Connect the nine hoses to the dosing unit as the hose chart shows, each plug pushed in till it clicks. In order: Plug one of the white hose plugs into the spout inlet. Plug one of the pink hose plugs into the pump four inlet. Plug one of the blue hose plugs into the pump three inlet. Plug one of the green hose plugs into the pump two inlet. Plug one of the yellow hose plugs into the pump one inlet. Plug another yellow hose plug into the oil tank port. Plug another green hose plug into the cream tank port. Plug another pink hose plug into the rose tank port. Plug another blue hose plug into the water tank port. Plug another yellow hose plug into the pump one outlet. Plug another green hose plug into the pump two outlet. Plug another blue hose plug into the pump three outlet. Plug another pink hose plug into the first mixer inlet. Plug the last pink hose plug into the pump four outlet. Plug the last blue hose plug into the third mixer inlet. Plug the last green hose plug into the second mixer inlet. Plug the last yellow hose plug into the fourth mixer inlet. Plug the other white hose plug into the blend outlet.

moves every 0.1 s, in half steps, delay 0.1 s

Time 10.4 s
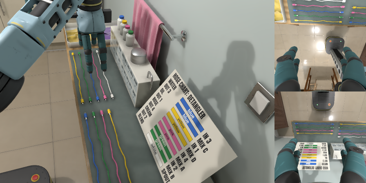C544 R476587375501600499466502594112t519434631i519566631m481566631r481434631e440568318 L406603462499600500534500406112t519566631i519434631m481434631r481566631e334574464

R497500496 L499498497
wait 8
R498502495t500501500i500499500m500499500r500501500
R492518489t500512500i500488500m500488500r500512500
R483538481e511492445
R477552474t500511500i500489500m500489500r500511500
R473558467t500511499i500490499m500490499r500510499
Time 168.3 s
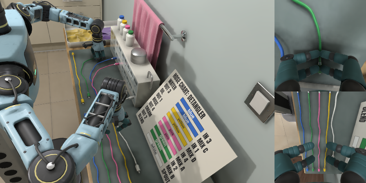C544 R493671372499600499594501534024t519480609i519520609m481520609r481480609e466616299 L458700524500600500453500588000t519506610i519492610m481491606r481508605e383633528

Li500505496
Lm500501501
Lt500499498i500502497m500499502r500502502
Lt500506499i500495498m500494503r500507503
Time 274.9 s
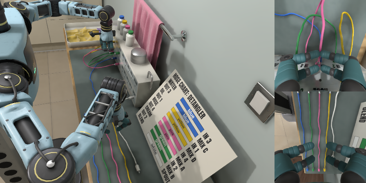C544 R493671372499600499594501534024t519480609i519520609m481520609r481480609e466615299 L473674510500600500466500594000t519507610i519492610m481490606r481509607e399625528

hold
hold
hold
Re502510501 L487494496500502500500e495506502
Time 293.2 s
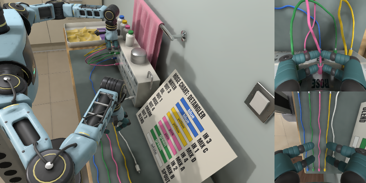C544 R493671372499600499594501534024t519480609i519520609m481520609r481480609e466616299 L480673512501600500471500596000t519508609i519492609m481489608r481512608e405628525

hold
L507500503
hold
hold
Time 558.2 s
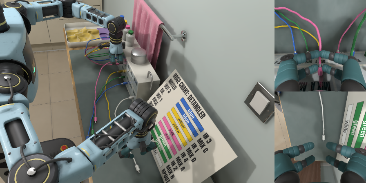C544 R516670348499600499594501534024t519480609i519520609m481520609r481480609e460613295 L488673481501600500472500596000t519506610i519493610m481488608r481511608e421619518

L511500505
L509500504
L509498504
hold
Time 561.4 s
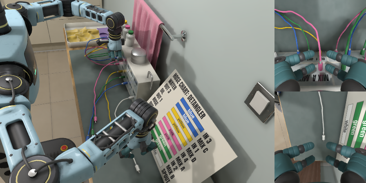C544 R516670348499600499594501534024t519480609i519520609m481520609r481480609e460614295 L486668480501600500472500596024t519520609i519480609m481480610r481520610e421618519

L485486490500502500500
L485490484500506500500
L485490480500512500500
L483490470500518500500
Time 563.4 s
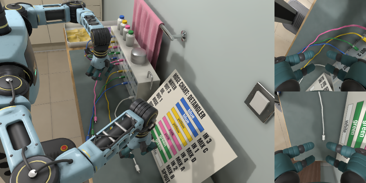C544 R516670348499600499594501534024t519480609i519520609m481520609r481480609e460615295 L474667440498600502562500578024t519520609i519480609m481480610r481520610e436618505

L486526447503542504500
L489528448503540504500
L491528449503538504500
L494528453504534502500
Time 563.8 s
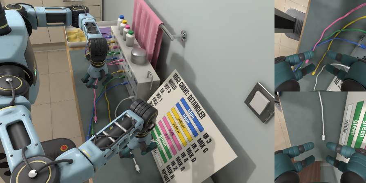C544 R516670348499600499594501534024t519480609i519520609m481520609r481480609e460615295 L472672430496600504580500560024t519520609i519480609m481480610r481520610e441620497

L493528455504532502500
L495528455502528501500
L494530457502526501500
L495534460502522501500
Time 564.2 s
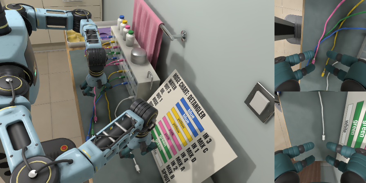C544 R516670348499600499594501534024t519480609i519520609m481520609r481480609e460615295 L471677422496600507590501544024t519520609i519480609m481480610r481520610e444621490

L496536463503520499500
L497536465503518499500
L498536468503516499500
L498536472502514501500
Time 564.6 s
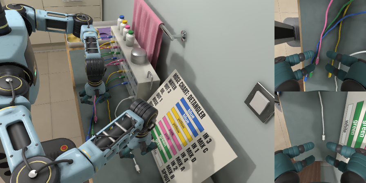C544 R516670348499600499594501534024t519480609i519520609m481520609r481480609e460615295 L471683415496599510594500533024t519520609i519480609m481480610r481520610e447624482

L500534473502514501500e507506466
L500534476502512501500
L502532477503512499500
L499530479503510499500
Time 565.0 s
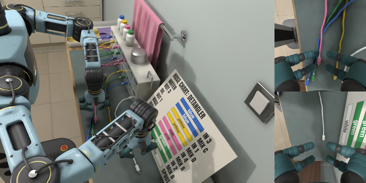C544 R516670348499600499594501534024t519480609i519520609m481520609r481480609e460615295 L471689410496599512597501526024t519520609i519480609m481480610r481520610e448626476

L499526479501508498500
L497518488501506498500
hold
hold
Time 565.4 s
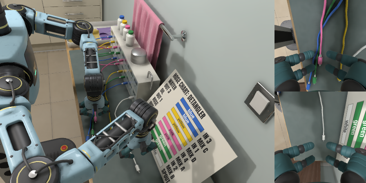C544 R516670348499600499594501534024t519480609i519520609m481520609r481480609e460615295 L471693407497599513598500521024t519520609i519480609m481480610r481520610e448627472

hold
Lt500495500i500505500m500505500r500495500
L498502504500502500500t500498499i500504498m500504498r500496498
L499506506499504502500t500496500i500504500m500504500r500496500
L498508508497506501500t500497498i500505497m500505497r500495497
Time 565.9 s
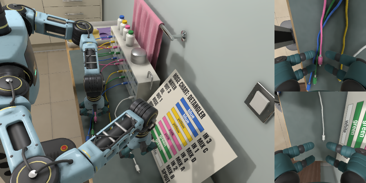C544 R516670348499600499594501534024t519480609i519520609m481520609r481480609e460615295 L471694407497599513598500520018t519517609i519483609m481483609r481517609e448627472

L498510508t500499500i500500501m500501500r500499500
L497512505t500497499i500504498m500505498r500495498
L496512503500502500500t500500501i500499501m500499501r500501501
L497512501i500499501
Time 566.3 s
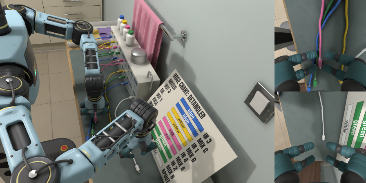C544 R516670348499600499594501534024t519480609i519520609m481520609r481480609e460615295 L471696408497599512598501518013t519515608i519486608m481486608r481514608e448628473

L497512501
L499512502
L499510502
L497508501
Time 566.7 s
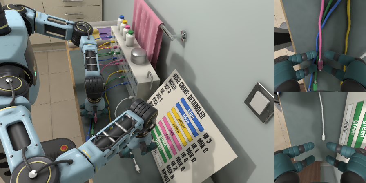C544 R516670348499600499594501534024t519480609i519520609m481520609r481480609e460615295 L471698408497599513599501517014t519515609i519485609m481486609r481514609e448629473

hold
L497502501
hold
hold
L499500502500498500500
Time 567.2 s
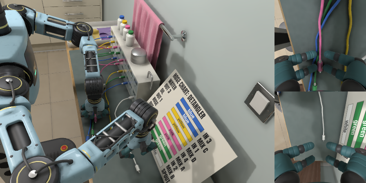C544 R516670348499600499594501534024t519480609i519520609m481520609r481480609e460615295 L472699409497599513599501517014t519515609i519485609m481485609r481515609e448630472

L504500502500496500500
L507500503500492500500
L511500505500490500500
L512500508500490500500
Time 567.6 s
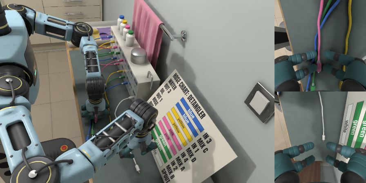C544 R516670348499600499594501534024t519480609i519520609m481520609r481480609e460615295 L473699409496599513598501520014t519515609i519485609m481485609r481515609e448630472

L512498508501490498500
L512498508501490498500
L513498506501490498500
L511498505500490500500
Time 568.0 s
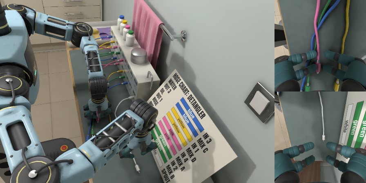C544 R516670348499600499594501534024t519480609i519520609m481520609r481480609e460615295 L475699410496599513597501526014t519515609i519485609m481485609r481515609e448630472

L511498505500490500500
L512500508500490500500
L512500508500490500500
hold
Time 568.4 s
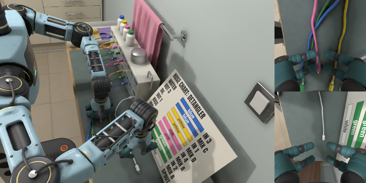C544 R516670348499600499594501534024t519480609i519520609m481520609r481480609e460615295 L477699411495599512595501532014t519515609i519485609m481485609r481515609e448630472

L503500504
hold
hold
L497496501t500504500i500496500m500496500r500504500
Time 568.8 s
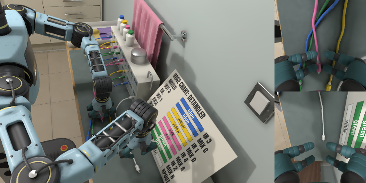C544 R516670348499600499594501534024t519480609i519520609m481520609r481480609e460615295 L478699411494599512594501534014t519515609i519485609m481485609r481515609e447630472

L497494501498498499500t500505500i500495500m500494500r500505500
L496490503495496497500t500504500m500495500
L494490504489496495500m500498500
L493490505484496492500
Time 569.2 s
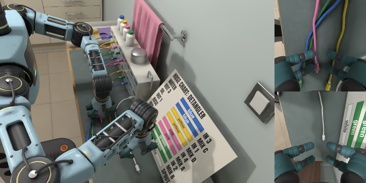C544 R516670348499600499594501534024t519480609i519520609m481520609r481480609e460615295 L478698411495599511594501535023t519520609i519481609m481480609r481519609e447630473

L493494505483494494500
L493496505487496496500
L496498503
hold
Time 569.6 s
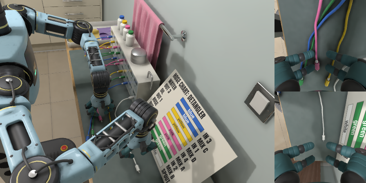C544 R516670348499600499594501534024t519480609i519520609m481520609r481480609e460615295 L477697412499600502593501537023t519520609i519480609m481480609r481519609e446631479

hold
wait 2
L496500500502502501500t500499499i500502499m500502499r500498499
L494504499504510500500t500496498i500506497m500506497r500495497
L492508498506516501500t500498499i500503499m500502499r500498499
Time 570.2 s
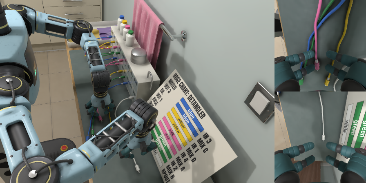C544 R516670348499600499594501534024t519480609i519520609m481520609r481480609e460615295 L477697412498600501593501537023t519520609i519480609m481480609r481519609e446631479

L489508499508520502500t500496498i500506497m500506497r500494497
L491506500506516501500t500500502i500499502m500499502r500501502
L494502499t500501502i500498502
hold
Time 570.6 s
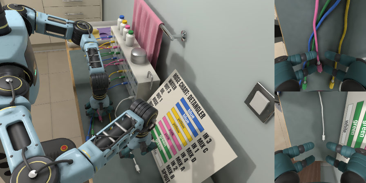C544 R516670348499600499594501534024t519480609i519520609m481520609r481480609e460615295 L476699411498600506596500528014t519516607i519485607m481485607r481515607e446631477

L497504501
L497508501
L497510501
L497508501
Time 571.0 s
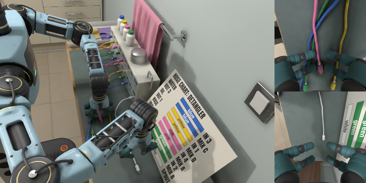C544 R516670348499600499594501534024t519480609i519520609m481520609r481480609e460615295 L476700411498600506597500526019t519518609i519483609m481483609r481517609e446631477

L497506501
L497504501
L497504501
L497504501
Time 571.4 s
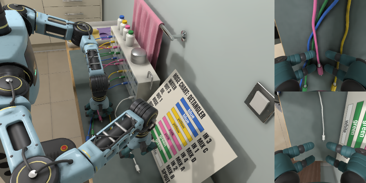C544 R516670348499600499594501534024t519480609i519520609m481520609r481480609e460615295 L476701411498600506597500526019t519518609i519483609m481483609r481517609e446632477

L497504501
L497504501
L497504501
L497504501
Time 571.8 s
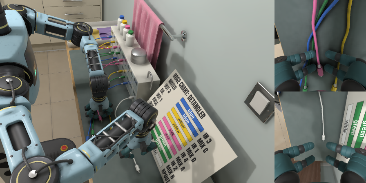C544 R516670348499600499594501534024t519480609i519520609m481520609r481480609e460615295 L476702411498600506597500526019t519518609i519483609m481483609r481517609e446632477

L497500501
hold
hold
Li500499501m500499501
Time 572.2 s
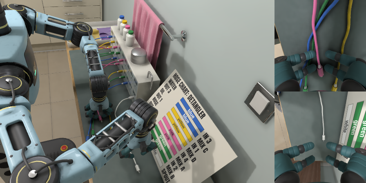C544 R516670348499600499594501534024t519480609i519520609m481520609r481480609e460615295 L476702411498600506597500526019t519518609i519483609m481483609r481517609e446632477

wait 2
Lt500497500i500501501m500501500r500498500
Lt500495500i500505500m500505500r500495500
Lt500495500
Lt500495500i500505500m500505500r500495500
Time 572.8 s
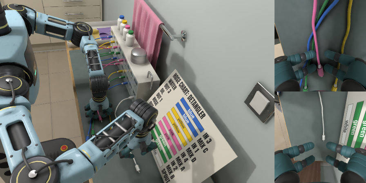C544 R516670348499600499594501534024t519480609i519520609m481520609r481480609e460615295 L476702411498600506596500526015t519515609i519484609m481484609r481516609e446632477

Lt500495500i500505500m500500501r500501500
Lt500495500i500505500m500499500r500501500
Lt500495500i500505500
Lt500495500i500505500
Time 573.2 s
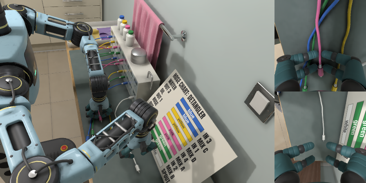C544 R516670348499600499594501534024t519480609i519520609m481520609r481480609e460615295 L476702411498600506597500526004t519509609i519489609m481486609r481515609e446632477

Lt500494499i500506499
Lt500498498i500503498m500503499r500497499
L497502501t500497497i500505497m500504499r500496499
Li500505496
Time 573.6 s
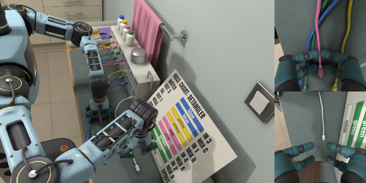C544 R516670348499600499594501534024t519480609i519520609m481520609r481480609e460615295 L476702411498600506596500526001t519507611i519490611m481486609r481514609e446632477

hold
hold
hold
hold
